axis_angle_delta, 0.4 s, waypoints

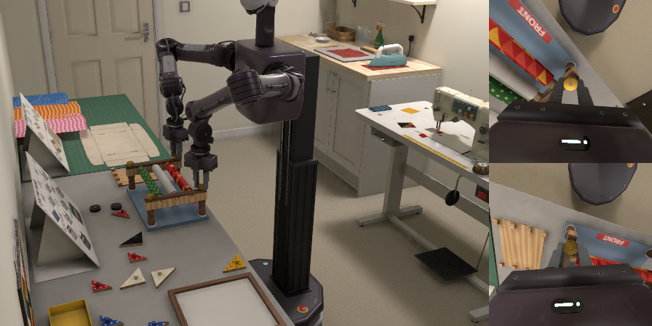R 369 -143 138, 0 0 -100, -37 93 0, 25. L 370 158 139, 0 1 -100, -67 74 0, 25. Base. Camera 934 1789 997, -37 -83 -41, -91 40 1

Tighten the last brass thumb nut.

right position: 0.0 0.0 0.0; rotation: -0.25 0.50 0.83 0.1; gripper: 3.9
left position: 0.0 -0.2 -0.1; rotation: -0.05 0.12 -0.99 0.5; gripper: 4.1
base: 0.0 0.0 0.0
